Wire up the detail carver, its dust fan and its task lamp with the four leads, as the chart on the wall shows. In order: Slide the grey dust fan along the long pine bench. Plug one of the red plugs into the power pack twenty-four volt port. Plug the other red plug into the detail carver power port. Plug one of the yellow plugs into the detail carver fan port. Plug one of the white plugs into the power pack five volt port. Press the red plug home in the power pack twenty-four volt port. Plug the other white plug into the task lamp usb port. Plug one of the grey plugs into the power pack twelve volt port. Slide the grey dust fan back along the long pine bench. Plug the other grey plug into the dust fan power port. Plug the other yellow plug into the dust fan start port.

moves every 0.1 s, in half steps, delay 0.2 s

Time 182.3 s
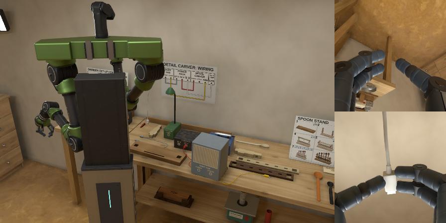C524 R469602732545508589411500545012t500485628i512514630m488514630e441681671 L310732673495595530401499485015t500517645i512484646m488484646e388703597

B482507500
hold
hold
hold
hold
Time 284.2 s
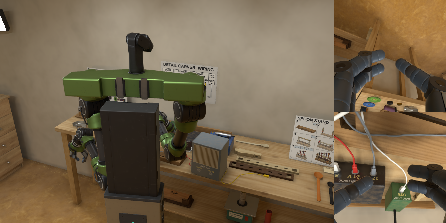C524 R508756703504593536401500513045t500469630i512531631m488530631e516720605 L372758645501595531400500504015t500517645i512484646m488484646e434728556

R502500481
R503502462502502501500t500499500m500501500
R504506434504502500500
R505508413506502501500
R509512399506502501500
R514514393506502501500i500501500
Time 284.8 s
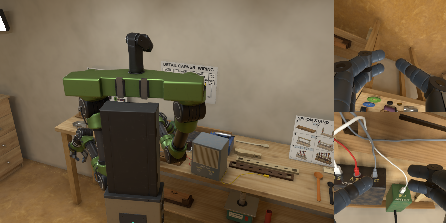C524 R508756697505593538401500513046t500468630i512531631m488531631e518723597 L372758645501595531400500504015t500517645i512484646m488484646e434728556

R516518393506502501500
R518518394508502501500
R519520395508502501500
R522520394506504502500
R526522394504504502500
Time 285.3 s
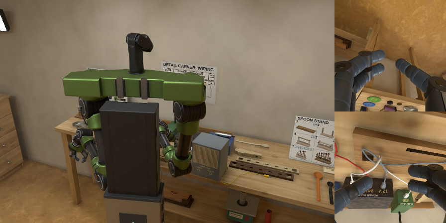C524 R510759678505591542401498514046t500468630i512531631m488531631e523729580 L372757645501595531400500504015t500517645i512484646m488484646e434728557

R530522395504506502500
R537526399502508501500
R544528404500510500500
R557532414496512500500
R568534425494514499500
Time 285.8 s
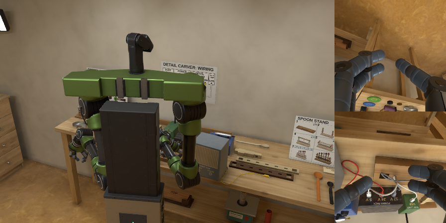C524 R516764655505589545402497518046t500468630i512531631m488531631e534731556 L372757645501595531400500504015t500517645i512484646m488484646e434728557

R579536438494514498500
R586538448494514498500
R592536455496514498500
R594536460496512498500
R597536463499510497500
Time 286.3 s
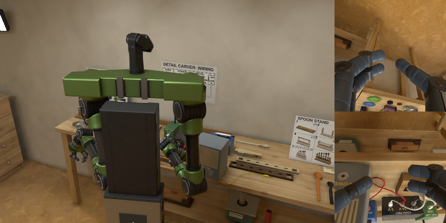C524 R530772642510591541404498527046t500468630i512531631m488531631e538728542 L372757645501595531400500504015t500517645i512484646m488484646e434728557

R597538468
R597536477
R598534486501502498500
R586528494
R568522499501502498500
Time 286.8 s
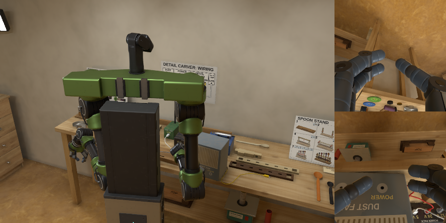C524 R549779635512591540405499532046t500468630i512531631m488531631e533726533 L372757645501595531400500504015t500517645i512484646m488484646e434728557

R541514500
hold
hold
R503500499
hold
